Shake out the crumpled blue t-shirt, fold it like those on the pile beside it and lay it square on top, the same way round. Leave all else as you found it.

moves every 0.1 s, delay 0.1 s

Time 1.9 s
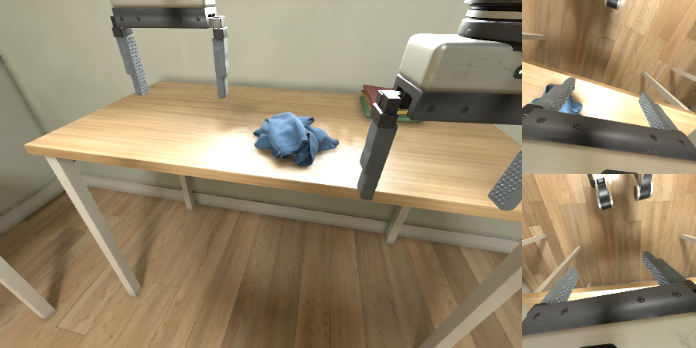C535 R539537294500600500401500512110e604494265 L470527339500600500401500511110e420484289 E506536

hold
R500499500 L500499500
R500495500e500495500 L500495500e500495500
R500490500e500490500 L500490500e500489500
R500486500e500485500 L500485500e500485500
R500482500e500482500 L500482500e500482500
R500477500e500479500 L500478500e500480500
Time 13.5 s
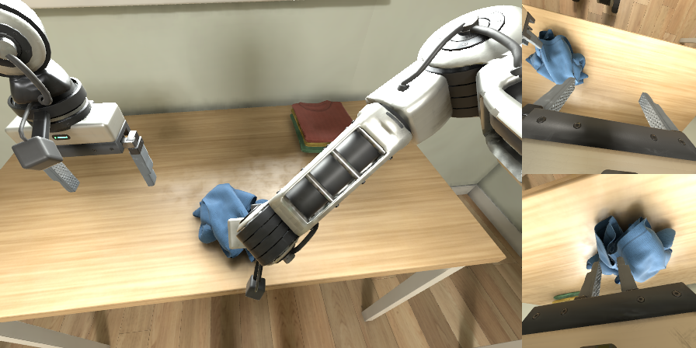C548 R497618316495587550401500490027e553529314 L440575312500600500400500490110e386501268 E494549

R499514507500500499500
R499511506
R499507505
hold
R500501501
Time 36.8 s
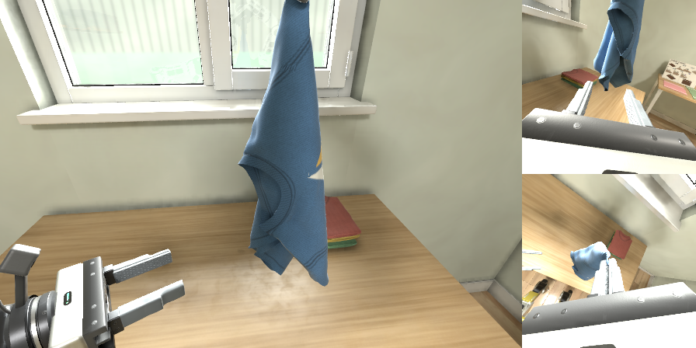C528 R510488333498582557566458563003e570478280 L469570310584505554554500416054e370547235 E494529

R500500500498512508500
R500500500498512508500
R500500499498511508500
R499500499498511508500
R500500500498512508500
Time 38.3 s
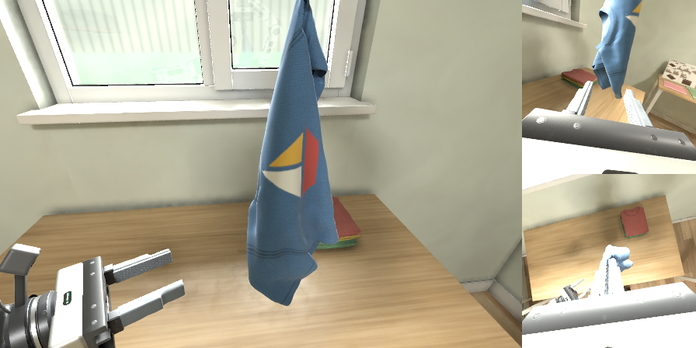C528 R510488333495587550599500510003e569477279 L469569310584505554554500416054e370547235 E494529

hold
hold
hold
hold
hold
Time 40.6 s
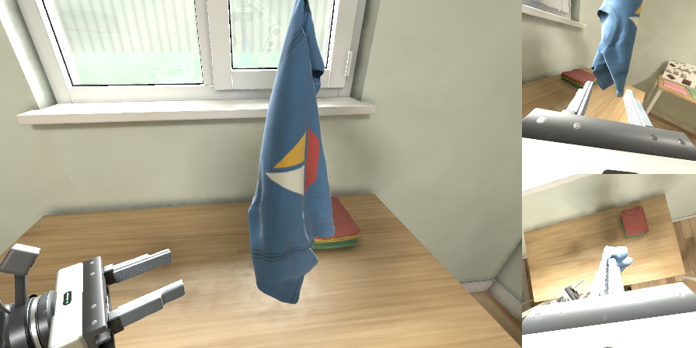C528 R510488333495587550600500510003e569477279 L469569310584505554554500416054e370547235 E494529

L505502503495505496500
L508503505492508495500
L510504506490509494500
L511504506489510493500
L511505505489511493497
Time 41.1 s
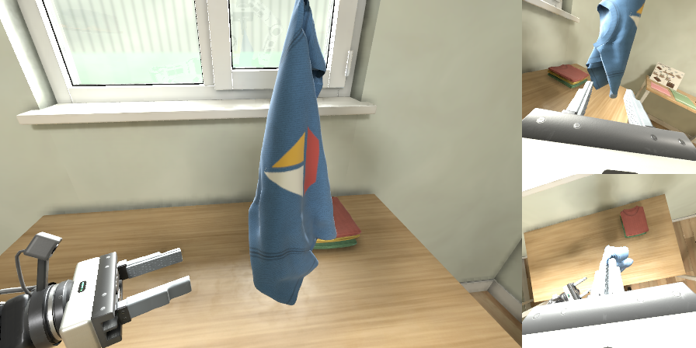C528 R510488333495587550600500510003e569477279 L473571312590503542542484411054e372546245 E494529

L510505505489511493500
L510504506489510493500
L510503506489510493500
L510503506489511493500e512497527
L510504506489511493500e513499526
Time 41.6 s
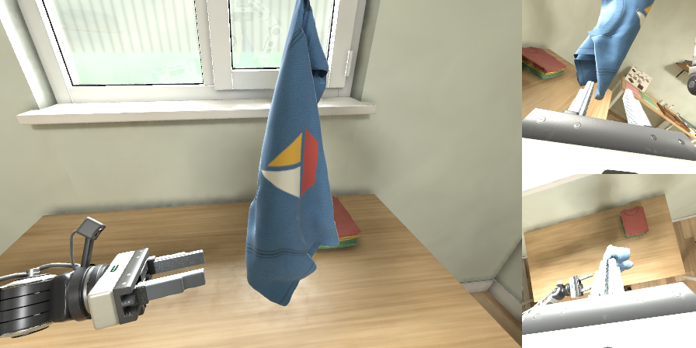C528 R510488333495587550600500510003e569477279 L478573315597498525522463410051e376546256 E494529

L509503507489510493497
L509503506489510493500
L510503506489510493497
L510503506489510493500
L509503506489510494500
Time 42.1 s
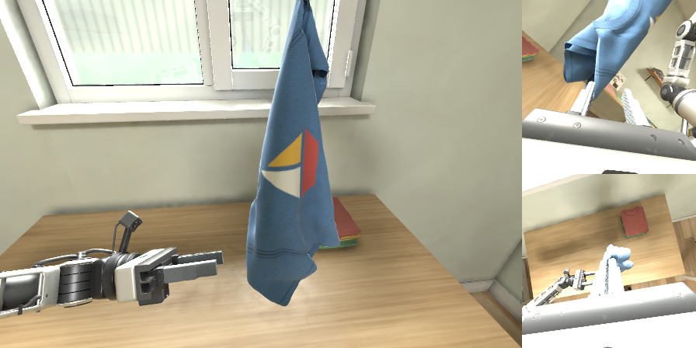C528 R510488333495587550600500510003e569477279 L483575318599488506498443418047e384548270 E494529

L507503505491508495500
L505502504494506496500
hold
hold
hold
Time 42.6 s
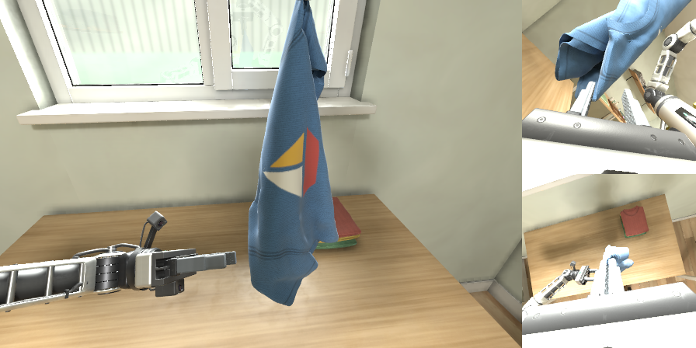C528 R510488333495587550600500510003e569477279 L486576321598480495482433428047e391551277 E494529

L500500500500500500500
hold
hold
L504499500
L509498501
L515497502
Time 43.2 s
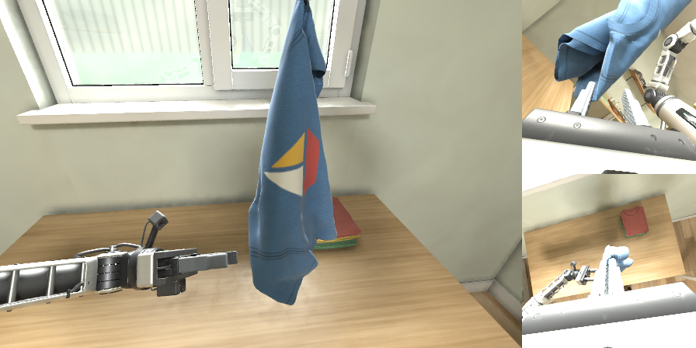C528 R510488333495587550600500510003e569477279 L488576321598480495482433428047e392551278 E494529

L518497502e509499509
L519497502e510500509
L519497502e510502508
L515498502e508503506
L511499502e506501505
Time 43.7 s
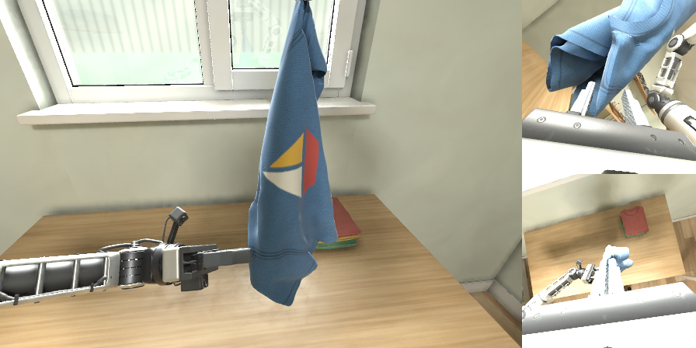C528 R510488333495587550600500510003e569477279 L498574322598480494482433428047e397552282 E494529

L506499501e503499503
hold
hold
hold
hold
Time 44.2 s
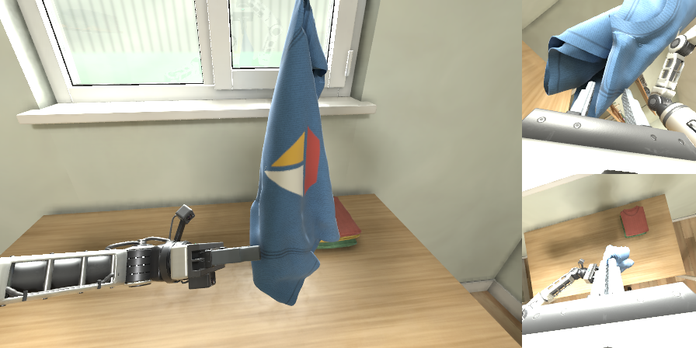C528 R510487333495587550600500510003e569477279 L500574322598480495482433428047e398551283 E494529

L500500500499500500460
L500500500499500500460
L500500500500500500460
L499500500500500500494
hold
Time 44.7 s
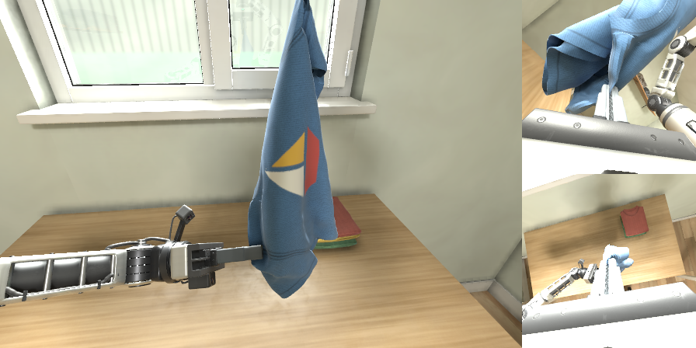C528 R510487333495587550600500510003e569477279 L500574322598480495482432429003e398551283 E494529

hold
hold
hold
hold
hold
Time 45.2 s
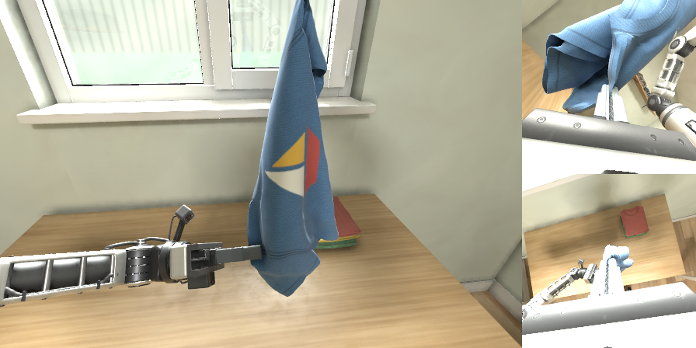C528 R510487333495587550600500510003e569477279 L499574322598480495482432429003e398551283 E494529

hold
hold
hold
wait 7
R504501500500497500500 L492497499503499502500
R509503500501494500500 L483492498506498504500
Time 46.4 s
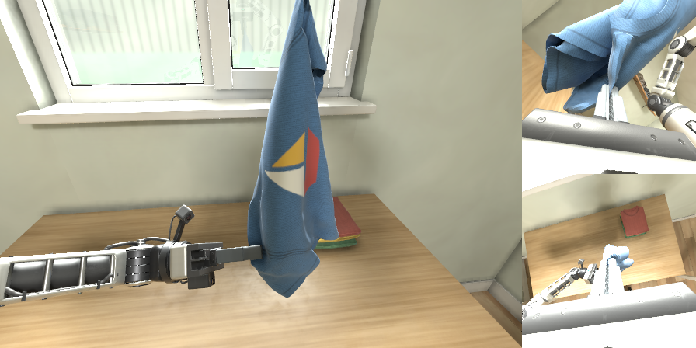C528 R511488333494587550599500512003e570477279 L498573322598481495483433428003e396550282 E494529

R514506500502490499500 L474487497508497507500
R517508500502487499500 L468484497510497510500
R519510501502486499500 L466483498511496511500e476470478
R518512501502486499500 L468482498512496510500
R517513500502486499500 L471481498512497510500
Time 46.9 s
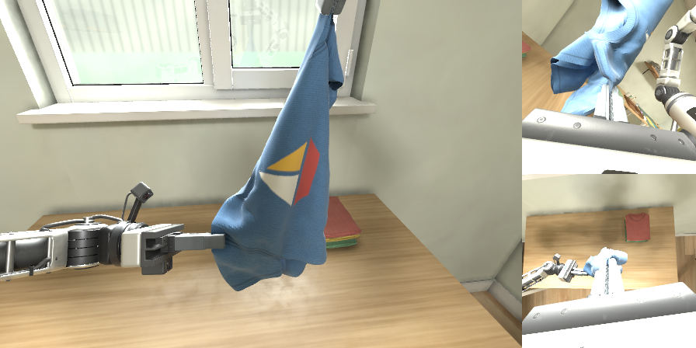C528 R520492333484585551594497534003e584484280 L481564321600499500500447415003e383536270 E494529

R516514499502486499500e528514498 L473481498511497511500
R515516500502486499500 L475481499511496511500
R514517500502486499500 L478480499511496510500
R513518499502486499500 L481480500511497510500
R512518499502486499500 L483478500511497510500
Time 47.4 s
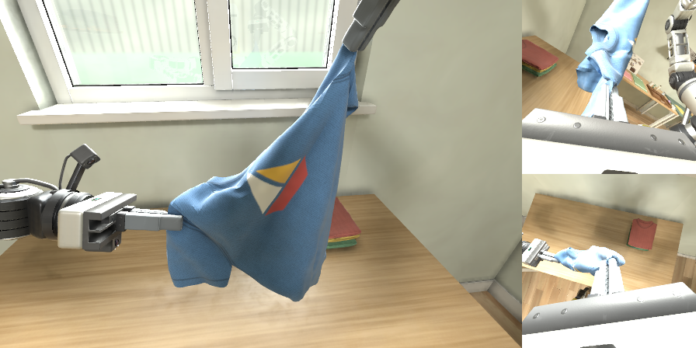C528 R528502333472583548581493558003e598494279 L468554320598518509515468406003e376526257 E494529

R511519499502486499500 L486478500511496510500
R509519498502486499500 L488478500512496510500
R507520498502486499500 L491477501512496511500
R506521498502486499500 L494477502511497511500
R504521498503487503500 L497477502507498511500e503480493
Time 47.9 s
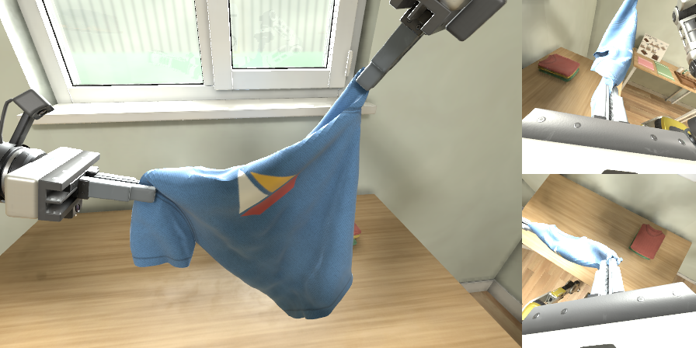C528 R532513332461582543562489577003e607505277 L462541321592534522526493404003e374519248 E494529

R502522498504490508500 L499477501504498512500
R501523498504492512500 L502476501503499513500
R501524498503492513500 L503476501502500513500e509479504
R501526498503492513500 L504475502502500512500
R500528498504492514500 L506475503502500512500
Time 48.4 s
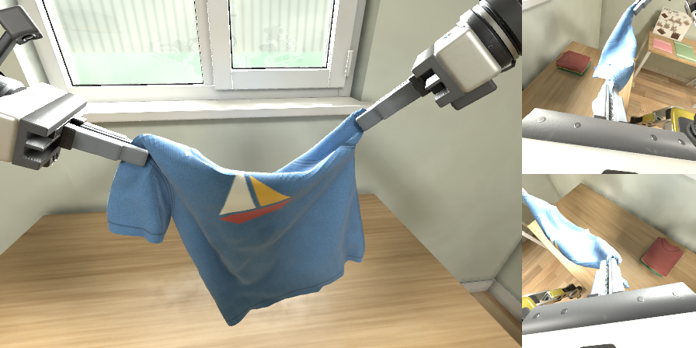C528 R533526331439568540550495586003e618520270 L463528321581553526527505404003e378506248 E494529

R500529497504492514500 L509474502501500513500
R501530497503492513500 L510473503501499513500
R500532497503492513500 L512472503502499513500
R499534496504492514500 L514472504502500513500
R500535496504492514500 L517472504502500513500e529473512
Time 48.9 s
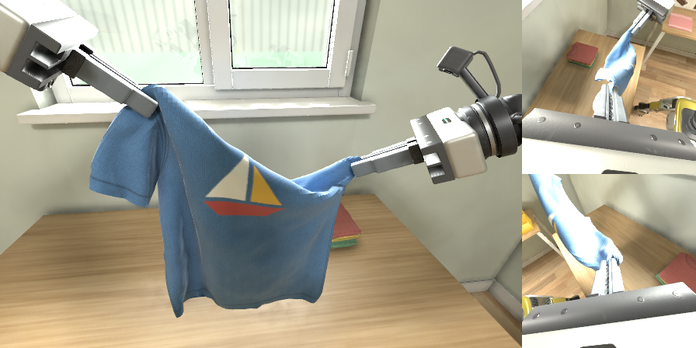C528 R533543329418547533537500593003e625533258 L469513323565571528525515404003e390490252 E494529

R500534497504492513500 L519472504502499512500
R500528498503494510500 L516477504501499510500
R500520498502496507500 L512484503501500507500
R500510499 L507491501
R500503500501499501500 L502497500500500501500
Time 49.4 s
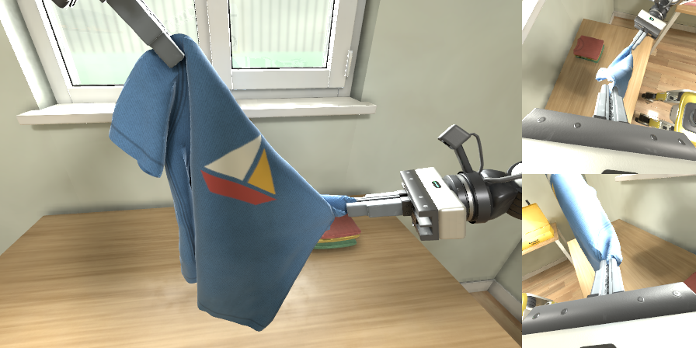C528 R533557328409531527528501596003e626536255 L476503325553579530523521405003e402481255 E494529

hold
hold
hold
hold
R499500499
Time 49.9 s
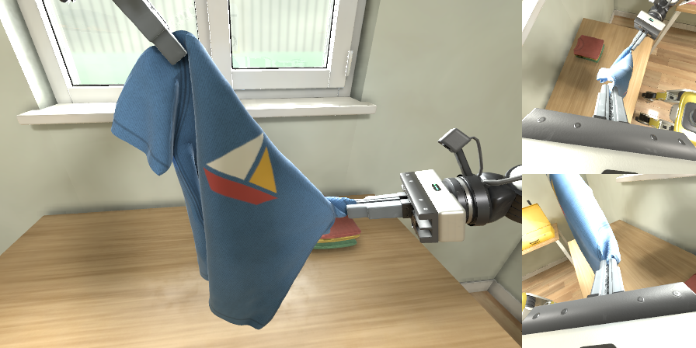C528 R533557328408530526528500596003e626537255 L477502325552580530523521405003e403480256 E494529

R499500499
hold
hold
hold
hold
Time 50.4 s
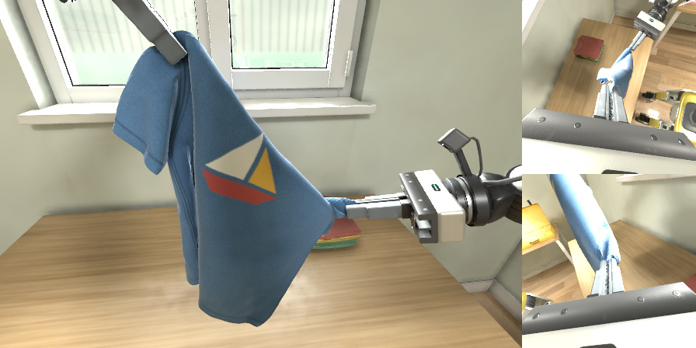C528 R533557328408530526528500596003e626537255 L477502325552580530523521405003e403480256 E494529

hold
hold
hold
hold
R499500500500500500540
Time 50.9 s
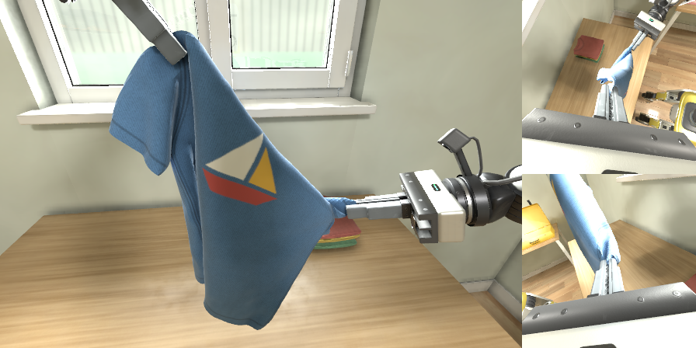C528 R533557328408530526528500596003e626537255 L477502325552580530523521405003e403480256 E494529

R499500500500500500540
R500500500500500500533
hold
hold
hold
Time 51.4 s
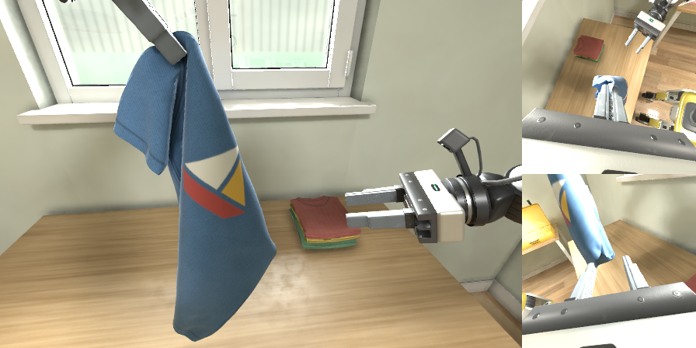C528 R533557328408530526528500596046e626537255 L477502325552580530523521405003e403480256 E494529

hold
hold
hold
hold
hold
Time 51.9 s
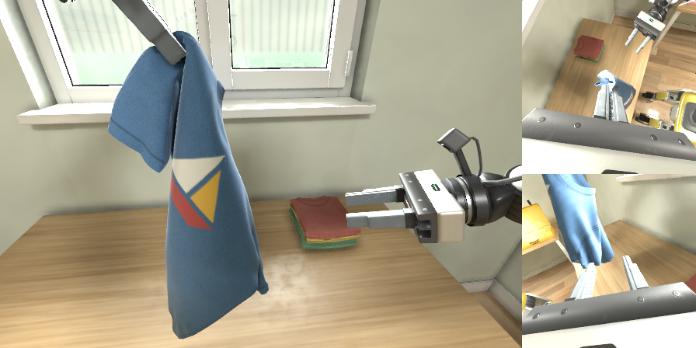C528 R533557328408530526528500596046e626537255 L477502325552580530523521405003e403480256 E494529

R508497498
R516494496
R519493495
R517494495
R510496497
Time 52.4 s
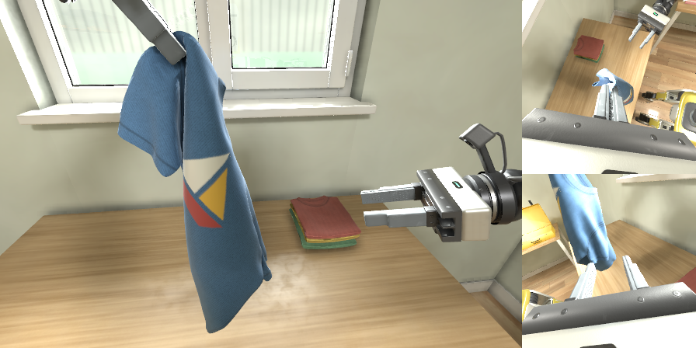C528 R540554326408530527528500596046e627536249 L477502325552580530523521405003e403480256 E494529

hold
R500500500
hold
hold
hold
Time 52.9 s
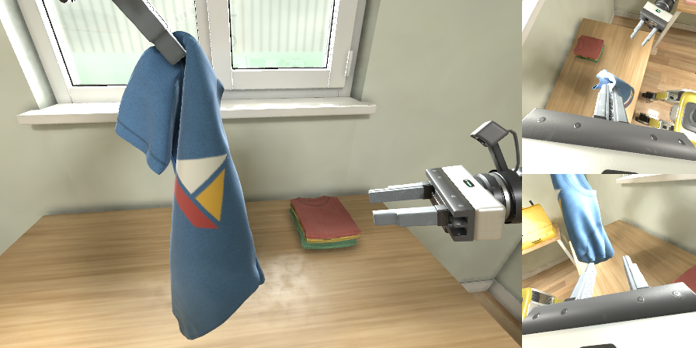C528 R541554325408530527528500596046e627536248 L477502325552580530523521405003e403480256 E494529

hold
hold
hold
hold
hold
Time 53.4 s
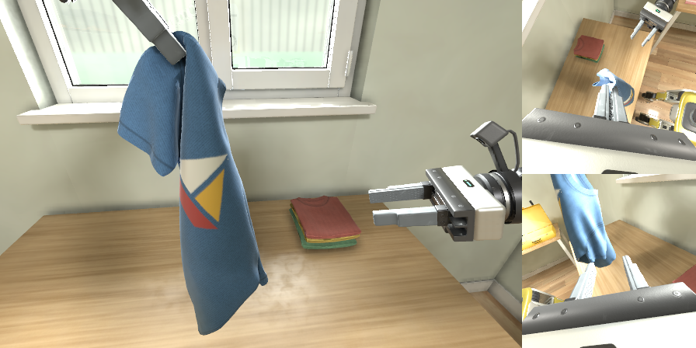C528 R541554325408530526528500596046e627536248 L477502325552580530523521405003e403480256 E494529

hold
hold
hold
hold
hold
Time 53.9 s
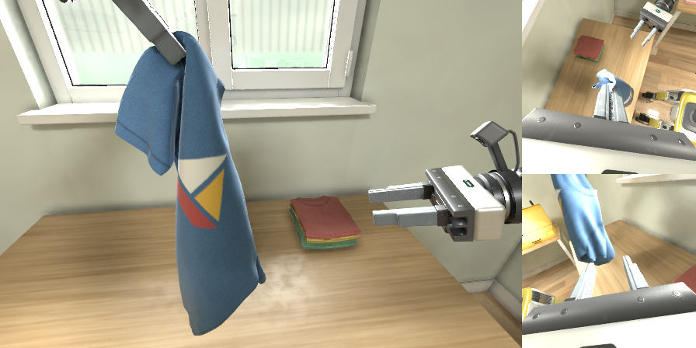C528 R541554325408530526528500596046e627536248 L477502325552580530523521405003e403480256 E494529

hold
hold
hold
hold
hold
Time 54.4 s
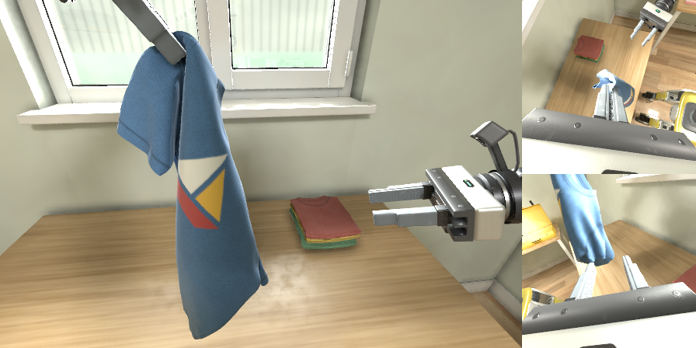C528 R541554325408530526528500596046e627536248 L477502325552580530523521405003e403480256 E494529

hold
hold
hold
hold
hold
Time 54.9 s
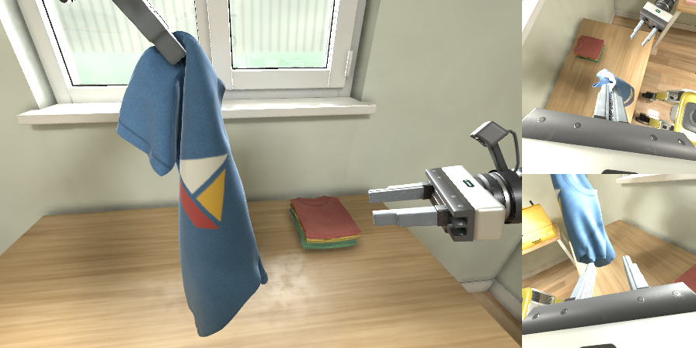C528 R541554325408530526528500596046e627536248 L477502325552580530523521405003e403480256 E494529

hold
hold
hold
hold
hold
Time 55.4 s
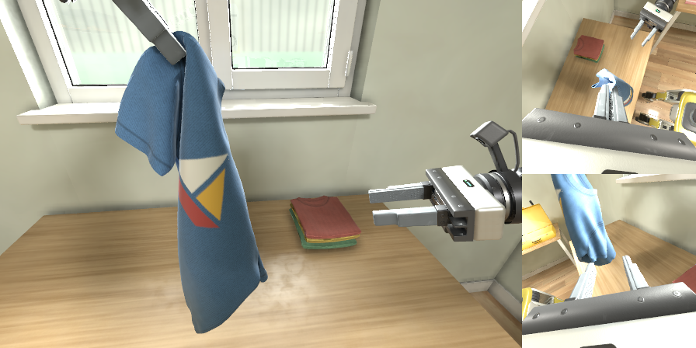C528 R541554325408530526528500596046e627536248 L477502325552580530523521405003e403480256 E494529

hold
hold
hold
hold
hold
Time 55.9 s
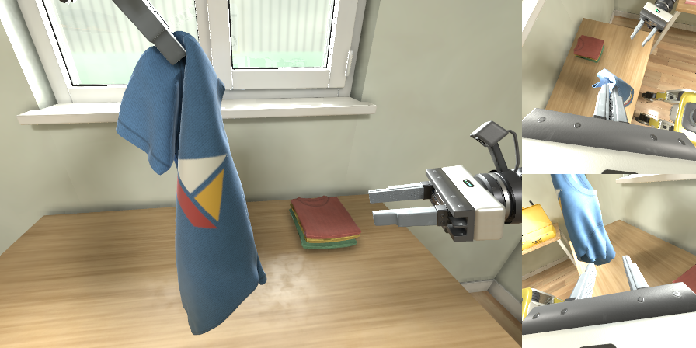C528 R541554325408530526528500596046e627536248 L477502325552580530523521405003e403480256 E494529

hold
hold
hold
hold
L500500500501503501500
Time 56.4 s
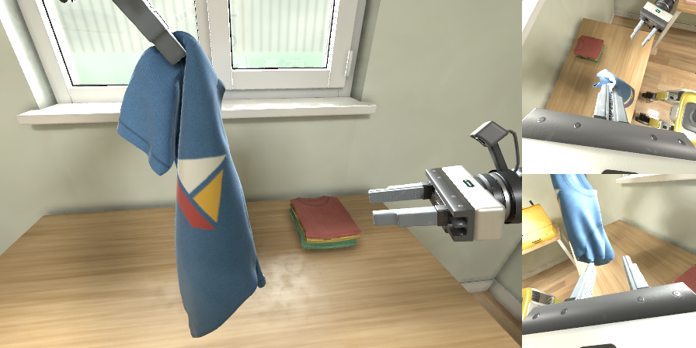C528 R541554325408530526528500596046e627536248 L477502325552580530523521405003e403480256 E494529

L501500500501506502500
L502500500501509504500
L502500500502511505500
L503500500503512505500
L502500500503512505500
